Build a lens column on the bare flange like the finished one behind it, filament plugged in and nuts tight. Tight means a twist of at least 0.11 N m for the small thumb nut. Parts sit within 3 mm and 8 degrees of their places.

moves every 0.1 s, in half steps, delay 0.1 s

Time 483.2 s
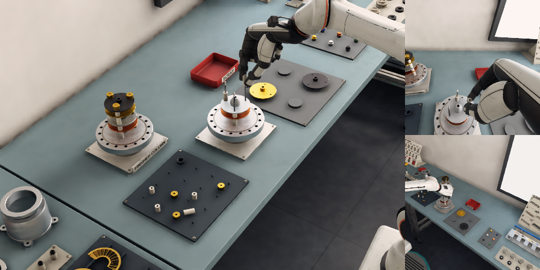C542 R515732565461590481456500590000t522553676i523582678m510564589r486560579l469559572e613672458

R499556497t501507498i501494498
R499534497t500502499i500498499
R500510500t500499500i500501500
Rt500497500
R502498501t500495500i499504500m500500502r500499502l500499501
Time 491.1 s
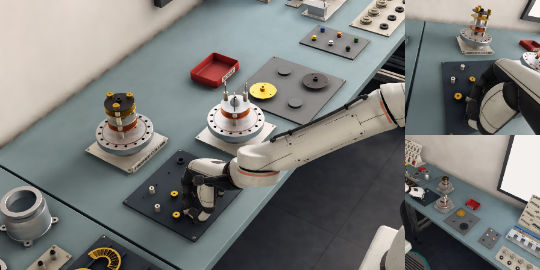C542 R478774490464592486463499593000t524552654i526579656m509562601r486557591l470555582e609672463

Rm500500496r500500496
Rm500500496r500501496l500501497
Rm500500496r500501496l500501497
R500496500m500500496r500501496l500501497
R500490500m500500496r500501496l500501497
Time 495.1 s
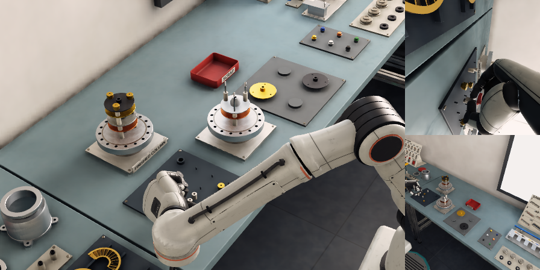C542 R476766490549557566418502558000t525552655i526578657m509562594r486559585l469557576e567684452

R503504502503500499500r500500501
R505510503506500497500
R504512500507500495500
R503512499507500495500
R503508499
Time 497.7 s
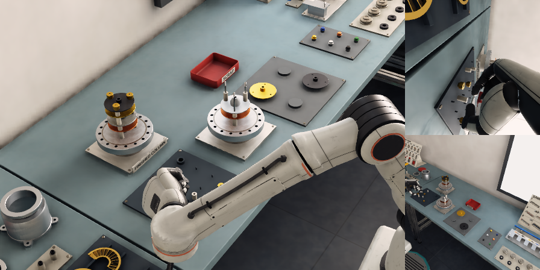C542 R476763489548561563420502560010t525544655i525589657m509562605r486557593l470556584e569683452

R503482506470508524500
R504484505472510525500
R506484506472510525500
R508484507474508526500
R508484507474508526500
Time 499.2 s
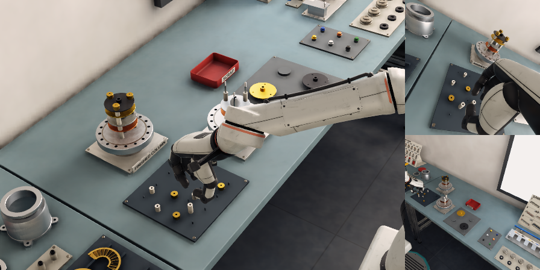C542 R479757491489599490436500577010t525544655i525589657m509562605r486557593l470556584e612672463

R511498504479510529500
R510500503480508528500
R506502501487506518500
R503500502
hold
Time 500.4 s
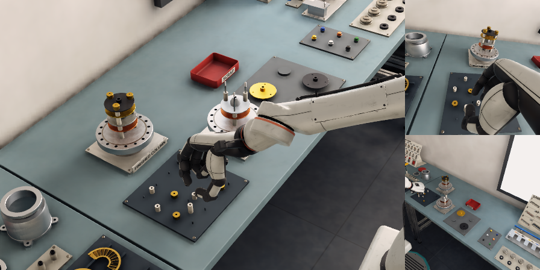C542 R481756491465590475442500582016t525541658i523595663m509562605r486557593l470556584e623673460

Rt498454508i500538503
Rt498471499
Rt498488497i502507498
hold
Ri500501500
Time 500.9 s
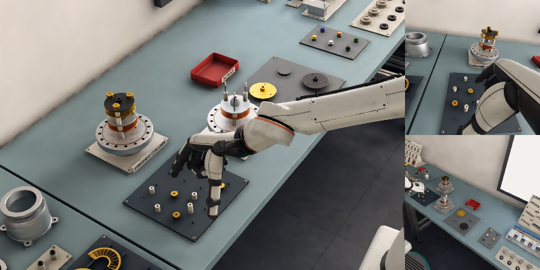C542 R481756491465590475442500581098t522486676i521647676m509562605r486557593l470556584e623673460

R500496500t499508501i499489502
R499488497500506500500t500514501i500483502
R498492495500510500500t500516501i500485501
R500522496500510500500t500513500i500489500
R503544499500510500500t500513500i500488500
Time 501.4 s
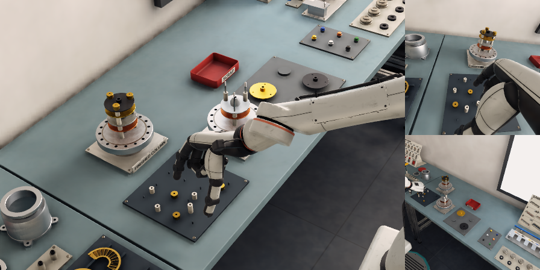C542 R480755490464590476445500584077t522499677i522632678m509562605r486557593l470556584e624673461

R503532499t500514500i500489500
R502508501t500513500i500489500
Rt500511500i500488500
Rt500510500i500488500
R502500501t500509500i500488500
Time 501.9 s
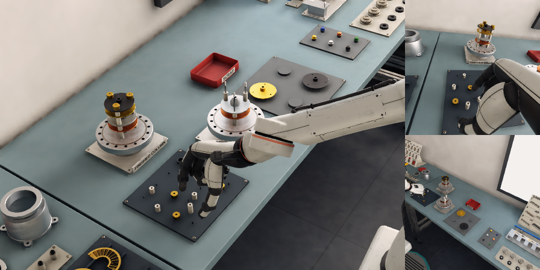C542 R481761490463590478449500586047t522519677i521613678m509562605r486557593l470556584e622673461

Rt500509500i500488500
Rt500509500i500487500
Rt500510500i500489500
Rt500510500i500494500
Rt500500499i500497499
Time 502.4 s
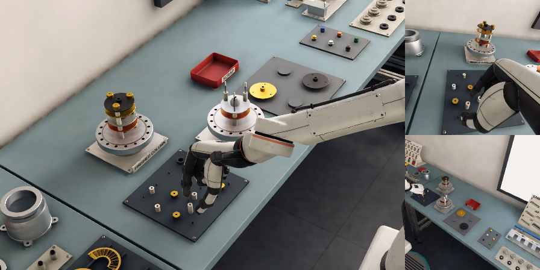C542 R481761490463590478449500586022t522534677i522593678m509562605r486557593l470556584e622673461

Rt500504499i501493498m500500498r500501498l500500498
Rt500501500i500499500m499500501r500500501l500500501
Rt500503501l500500501
Rt499503501
Rt500502500i500498500m500500499r500500499
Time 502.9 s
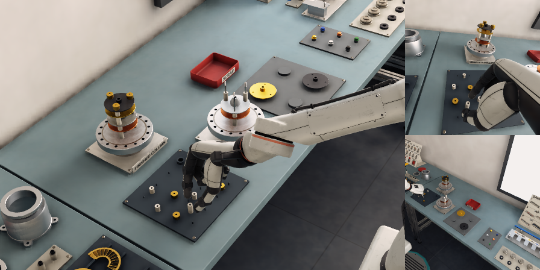C542 R481761490463590478449500586015t522540676i522589678m509562605r486557594l470556585e622673461

R498506503t500502500i499500500m501500500r499500500
R492520507m501500500
R490528506m500500501
R494524503m499500500
R499516502t500506500i501495500
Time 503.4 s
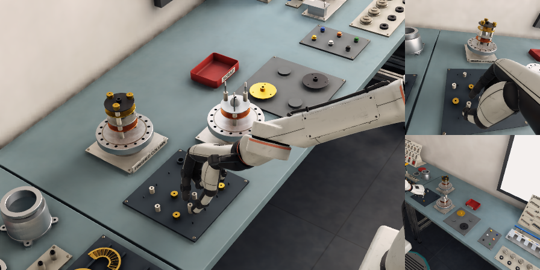C542 R479764491463590478449500586012t521542677i522590678m510562605r485557594l469556585e618672462

R502508501
Rt500506500i501494500
Rt500505500i500495500
Rt500505500i500495500
Rt499505500i500494500
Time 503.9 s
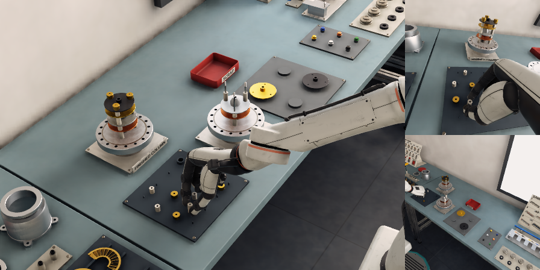C542 R479767491463590478449500586001t522550677i523583678m509562605r485557594l469556585e617672462

Rt500502499i501498499
Rt500505498i501495498m500500498r500501498l501500498
Rt501509497i501491497m500499495r500500496l501501496
R501498503t501510497i501490497m500500495r500500496
R501494503t501511497m500500495r500500496l501501496
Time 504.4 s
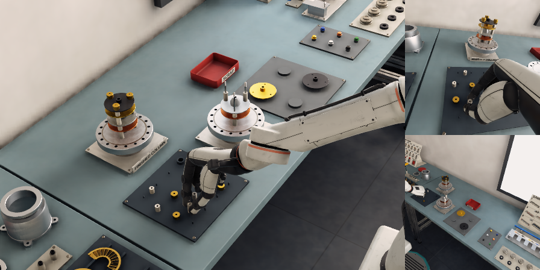C542 R479767491463590478449500586000t521552677i523580678m509562603r486557592l470556583e617672462

R500490500m500500496r500500496l501501497
R501486498m500500496r500501496l501501497
R502474501500506500500i502490497m500500496r500501496l500501497
R504456505500514500500m500500496r500501496l500501497
R509442512500522500500m500500496r500501496l500501497
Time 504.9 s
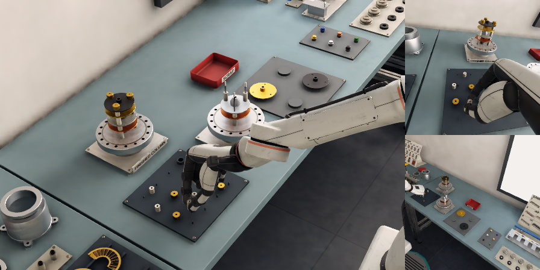C542 R479764491462590479450500587000t522552677i523580678m509562596r486558585l470558577e618672462

R516440521500530500500m500500496r500501496l500501497
R520446534500534500500m500501496r500501497l500501497
R523456545500536500500r500502498
R523464552499536497500
R525466553501536498500
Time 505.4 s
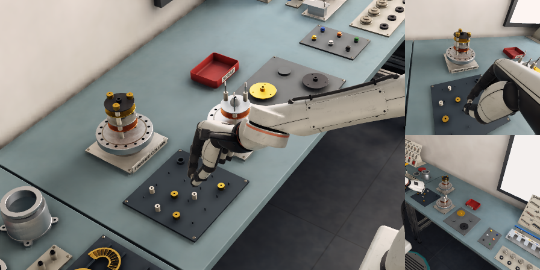C542 R484750499457590490476500597000t522552677i523580678m509563590r486559580l469560572e622673462

R528468555501538498500m500501499r499502499
R531468554501538498500
R530468556501538498500
R527466554501538498500
R526468552501538498500
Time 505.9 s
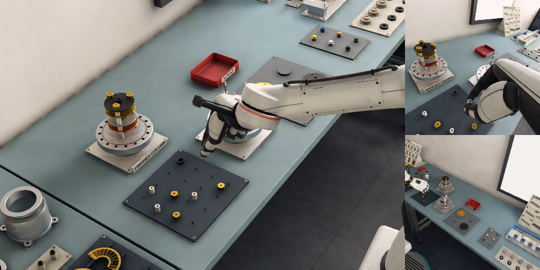C542 R492740514456590504510500599000t522552677i523580678m509564589r486561579l469560572e619672462

R528468552501538498500
R528468552501536498500
R525468553501538498500
R522466554501538498500
R522466554501538498500
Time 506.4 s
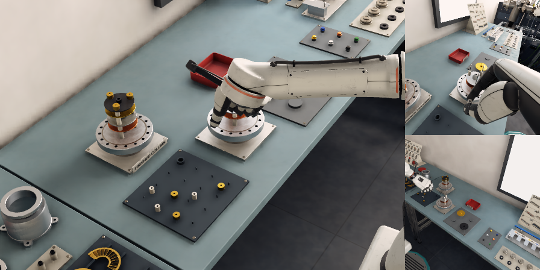C542 R500731528461590519543500590000t522552677i523580678m509564589r486561579l469560572e612672462

R524466555501538498500
R526468556501538498500
R526476559501536498500
R529488562502538501500
R522506554502534501500t502510497
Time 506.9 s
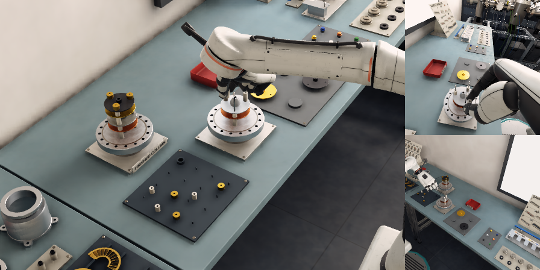C542 R507723542470590531571500570000t522552677i523580678m509564589r486561579l469560572e600673466

R515526538501530498500
R508530523501522498500
R503516511
hold
hold
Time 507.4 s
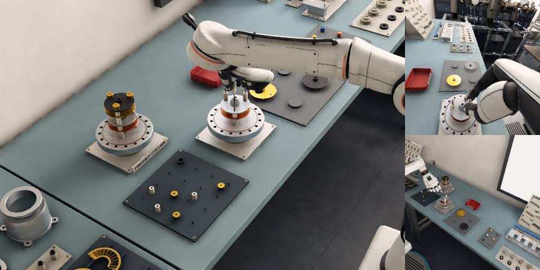C542 R510727551477590537585500553000t522552677i523580678m509564589r486561579l469560572e592674470

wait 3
R503500499
hold
R503498499
hold
hold
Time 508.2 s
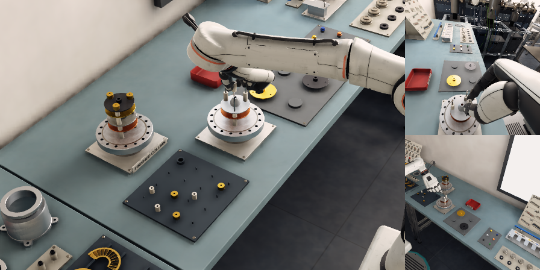C542 R510727551477590537585500553000t522552677i523580678m509564589r486561579l469560572e592674470

R501502498
R502504497
R504508498
R504510500
R504508500
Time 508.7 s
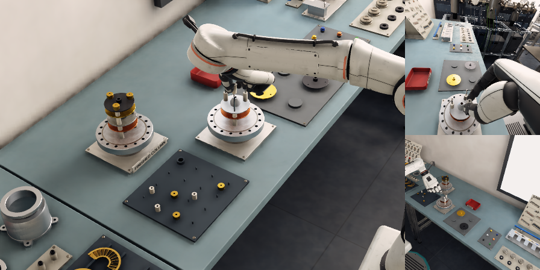C542 R511729550477590537585500553000t522552677i523580678m509564589r486561579l469560572e592674470

hold
hold
hold
R502526501
R501552503
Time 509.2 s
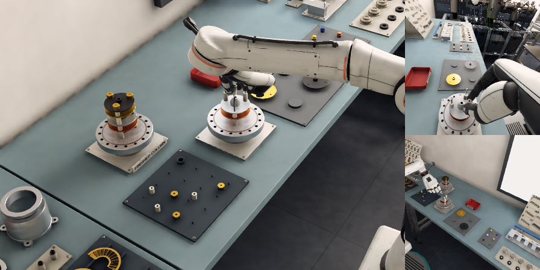C542 R511730550477590537585500553000t523552677i523579678m509564589r486561579l469560572e592674470

R503562502
R506554501t501508498i501494498
R506532501t501503499i500498499
Rt501500500i500501500
Rt500500499i500502500
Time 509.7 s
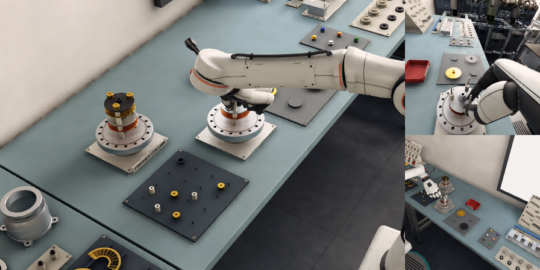C542 R511742550477590537585500553001t523549677i523578678m509564589r486561579l469560572e592674470

R502498501t500500499i500503500
R502498501t500499499i500504500
Rt500496500i499507500m500499502r500499502l500499502
Rt499494500i498508500m500501505l501496504
Rt499496500m500499507r500497508l501498504
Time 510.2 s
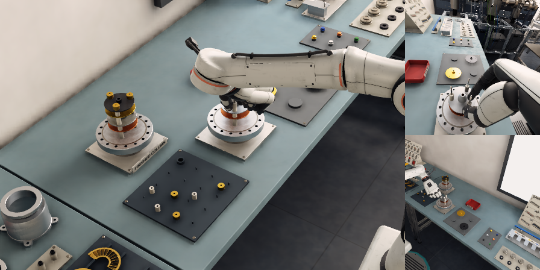C542 R511742550477590537585500553008t523545677i523585678m509564590r486560580l468559573e592674470

R503494499t499499500m500498511r500498505l501498507
R503466499r500496506
R503436499m500501505r500497505l500500503
R500422500t500501500m500500503l501500502
R500430500m500500503r500500503l501499503
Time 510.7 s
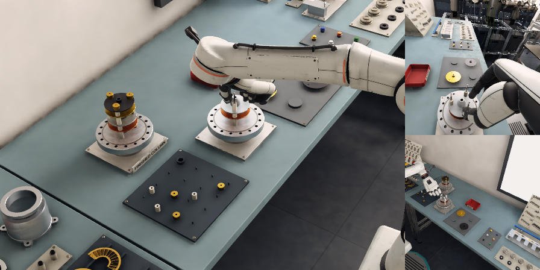C542 R511733550477590537585500553012t522543677i522589678m509563602r486555590l469556581e593674469

R502458501r500501502l501499503
R502486501r500501502
Rr500501502
Rr500501501
hold
Rt499494501i500509502m499500506
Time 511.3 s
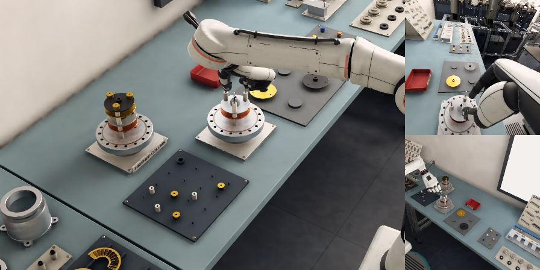C542 R511726550477590537585500553011t522544677i522589678m509562605r486556594l470555584e592674470

Rt499476504i499528504m498503528
Rt500459502i507541503m497532559
Rt501456498i510542498m498576562
Rt501465495i508528495m500572537
Rt500481496i506515496m503549509
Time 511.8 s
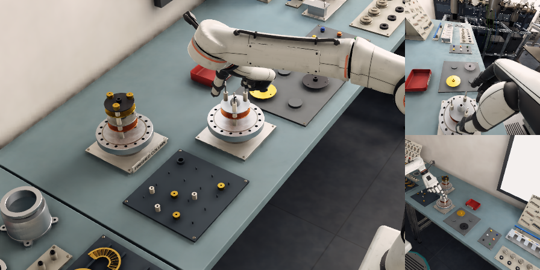C542 R511726550477590537585500553092t521503679i528634681m506598669r486557594l470555584e592674470

Rm503520499
Ri502502499
R502494504t500504501i500497501m500497500
R508478514497494498500t500510501i500492500m500489500
R515466529493486496500t500514501i500491500m500488500
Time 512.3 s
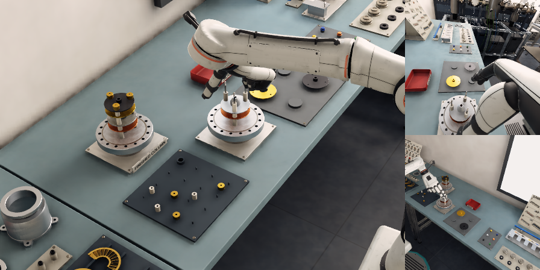C542 R511725551477590537585500553136t521486676i534644678m509648678r486557594l470555584e592674470

R524476555491478492500t500513500i500491499m500488500
R532500578489472491500t500512500i500490500m500488500
R536524582487470490500t500512500i500489500m500488500
R534536577490470490500t500513500i500489500m500488500
R532544573492470491500t500511500i500489500m500489500
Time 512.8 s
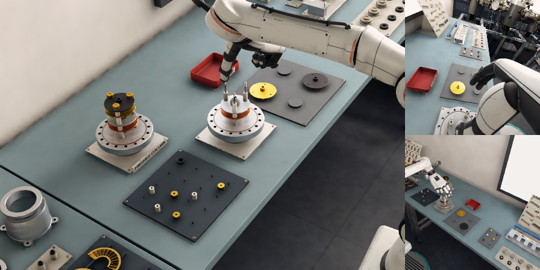C542 R517724566478595523572500569098t522507677i533628678m509626678r486557594l470555584e595674472

R531548571493470489500t500503500i500496500m500495500
R532550573494470487500t500503500i500496500m500496500
R529552574494470487500t500501500i500499500m500499500
R528552576494470487500t500505500i500497500m500497500r500501497l500500498
R527552575495472488500t499500500i500500499m500499500r500501500l500500501
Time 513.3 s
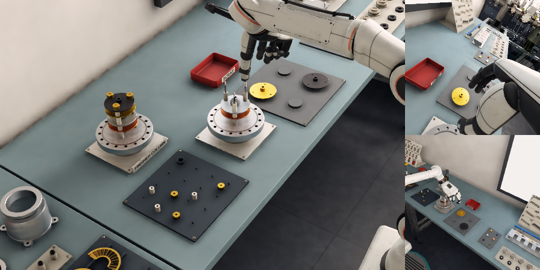C542 R525737587485599507549501587078t522517677i533617678m509616678r486557594l470555584e594675478

R526560568496472486500t500503500i500498500m500498500r500501500l501500500
R522564554498472487500t500499500m500501500r500500502l501500501
R514562533500476488500
R504554514502484492500m500501500
R499532502502492497500
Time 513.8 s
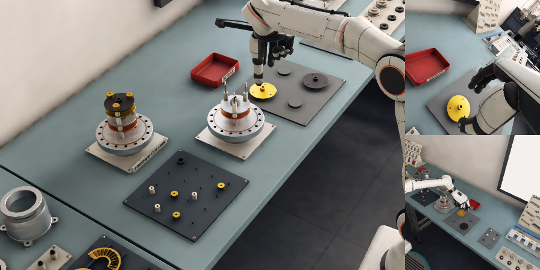C542 R530753603497600499525502597075t521519677i533615678m509615678r486557594l470555584e590678488

hold
hold
hold
hold
hold
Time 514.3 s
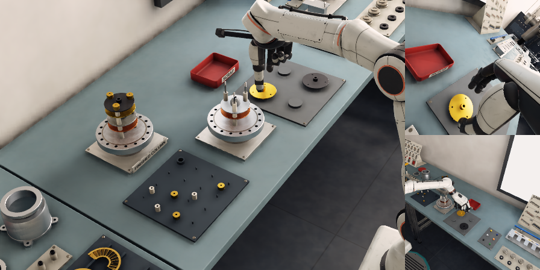C542 R530757604499600499521501598075t521518677i533615678m509615678r486557594l470555584e590678488

R503520499500502500500
R504542500500504500500
R503546499500504500500
R503534499t500503500i500497500m500497500
R503516499t500505500i500495500m500495500
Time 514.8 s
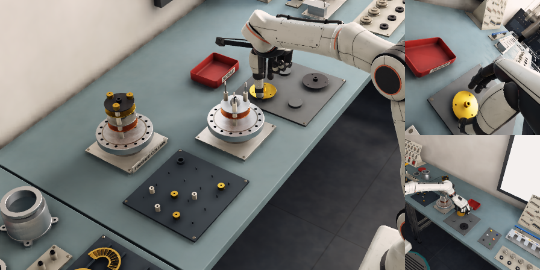C542 R530765604499600499524501597075t521518677i533615678m509615678r486557594l470555584e589679490

Ri500495500m500495500
Rt500499500i500495500m500495500
Ri500495500m500495500
R502496501i500500499m500495500
Rt500501500i500499500m501500500
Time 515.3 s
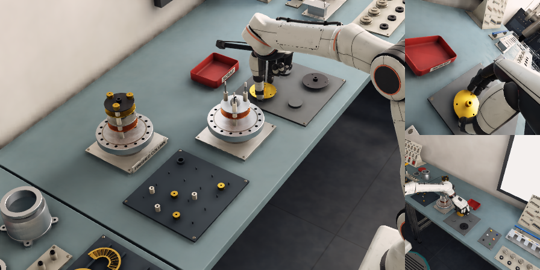C542 R530766604499600500524501597066t521520677i533608678m509608678r486557594l470555584e588679490

Rt500508499i500496499m500498499r500500498l500500499
Rt500509499i500495500r500500497l500501497
Rt501509499i500495499m500496499r500500496
Rt501507500i500496500m500496500r500501496l500501497
Rt500506500l500500497
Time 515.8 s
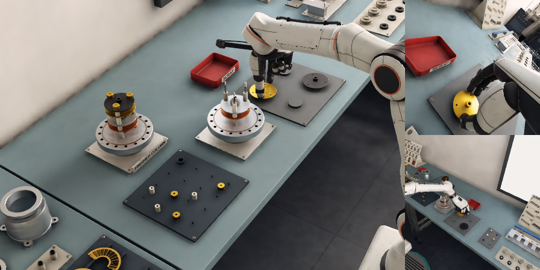C542 R530766604499600499524501597054t522528676i533603677m509605677r486557590l470556581e588679490

Rt500507499i500498500m500495499r500501497
Rt501508499i500498500l501500498
Rt501509498m500494498r499500498
Rt501510498i499498499
R501498498t501511498i499497499r500501498l500501499
R503494499t501512498m500493498
R502490501t501513498i500496499l500501499
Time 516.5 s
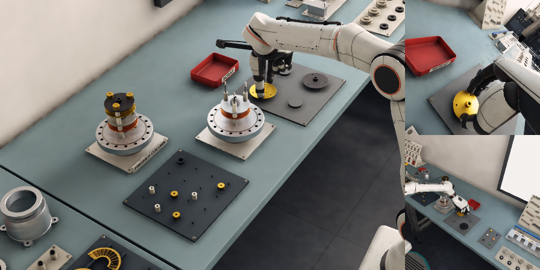C542 R530766604499600500524501597053t521528676i533601677m509605678r486558586l470557578e588679490

R501484498t501514498m499492498r500500499
R500464496500490500500t501515497i500495499l501500499
R499440490502480501500t501516497i499494499m499491497r499501498l501500499
R495426481502470501500t501517497m500490497
R486428469500464500500t502518497i499493499l500500499
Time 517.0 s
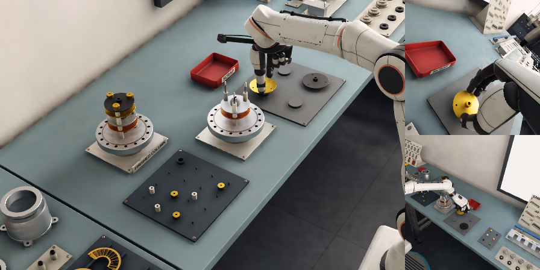C542 R530761604499600499519501598053t521529676i534601677m509605678r486559584l470558576e591678487

R479434460500462500500
R477436452499462502500t502520496i499492499m500489497r500500498l500501499
R478438449499462502500
R480438454499462502500t502522495i499491498m500488496r500501498l501501499
R479438456499462502500
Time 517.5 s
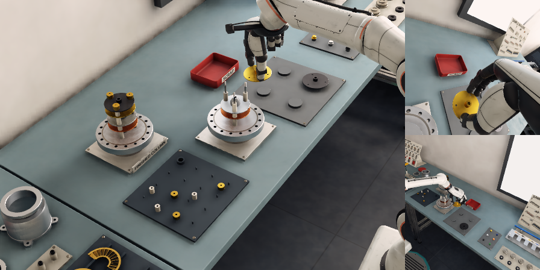C542 R524743594499600500485500599052t521529676i533600678m509605678r486560582l469559575e598674478

R477438455499462502500t502524494m500487496l501500499
R475440451499462502500
R472444448497462501500t503526494i498490497m499486496r500501498l500500499
R469460441497462501500
R466474435497462501500
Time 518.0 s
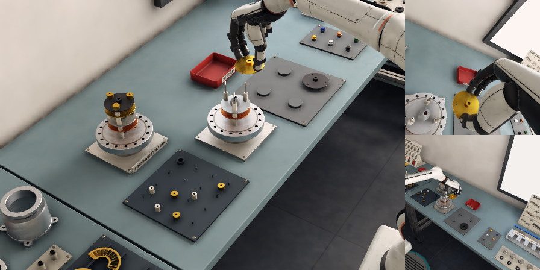C542 R517727582500600500450500587052t521529676i534600678m509605678r486561581l469559573e603673472

R463488431497462501500
R462496433497462501500
R471516447496468502500
R481530464496474502500
R494522483499484502500
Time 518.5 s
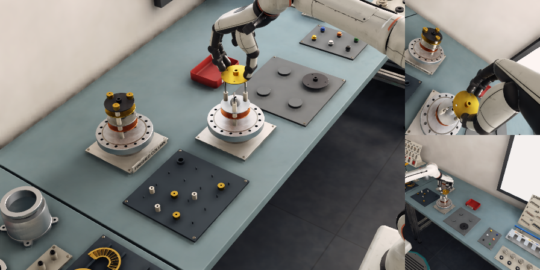C542 R506723563500600499421501562052t521529676i533601677m508605678r486561580l469559573e606672468

hold
R503500499
R503500499497502501500
hold
hold
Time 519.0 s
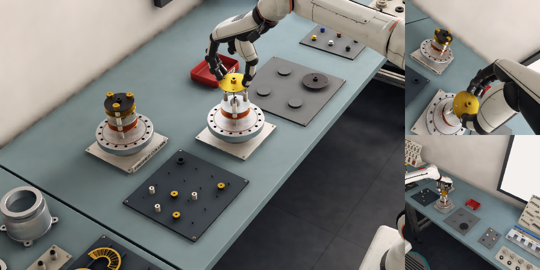C542 R505726561500600499417500556052t521529676i533601677m508605678r486561580l469559573e606672468

R503506502
R502514504
R503516502
R501512498
hold
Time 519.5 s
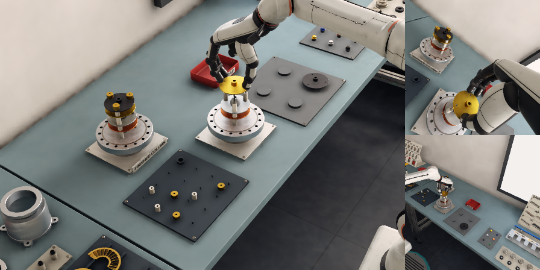C542 R505729561500600498418501557052t521529676i533601677m508605678r486561580l469559573e606672468

hold
R500498500
hold
R500502500
R500524500
R502544501t503525494i499490498
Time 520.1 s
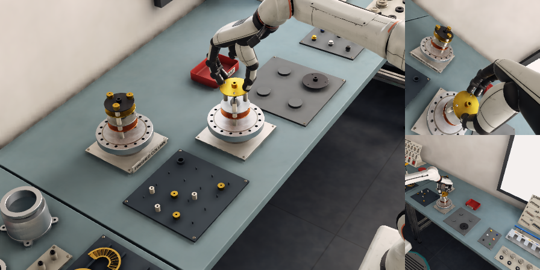C542 R505730561500600498418501557052t520529676i533601677m508605678r486561580l469559573e606672468

R500534500t502518496i500495499m501492497r500499502l501499502
R501508498t501503499i500505500m501501499r500499505l502496504
R501494498t501493500i500512501m501508500r500497510l501497510
R500492500t501490501i500513501m500509501r500498507
R500494500m500507501
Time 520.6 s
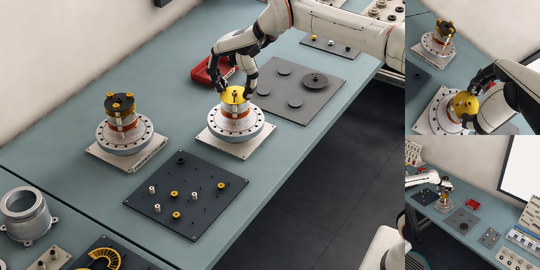C542 R505736561500600498418501557057t521528676i533606677m509607677r486559586l470555578e606672468

R501498498t500496500i500502500m500502500r500500503l501500503
hold
Rr500500503
R502496501t500501500r500499502
R500480500r500499502
